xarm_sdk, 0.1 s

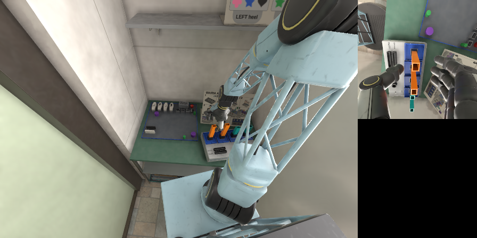R 477 -168 265, 9 -1 -100, 99 -8 9, 69, tips 0 -47 176, 30 50 178, 0 45 178, -30 49 178. Base. Camera 14 186 952, 62 -14 -77, -22 -98 0
arm.set_servo_cartesian([476.9, -167.8, 264.7, 174.8, -0.1, 85.6])
arm.set_gripper_position(385)
arm.move_thumb(0.0, -46.9, 176.0)
arm.move_index(30.3, 49.6, 178.3)
arm.move_middle(0.0, 45.4, 178.4)
arm.move_ring(-30.3, 49.4, 178.2)
base.move(0.0, 0.0, 0.0)

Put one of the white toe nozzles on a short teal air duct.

arm.set_servo_cartesian([512.8, -147.2, 296.0, 175.2, -0.3, 85.1])
arm.set_gripper_position(507)
arm.move_thumb(0.0, -59.4, 176.0)
arm.move_index(30.3, 61.1, 178.3)
arm.move_middle(0.0, 57.4, 178.4)
arm.move_ring(-30.3, 61.5, 178.2)
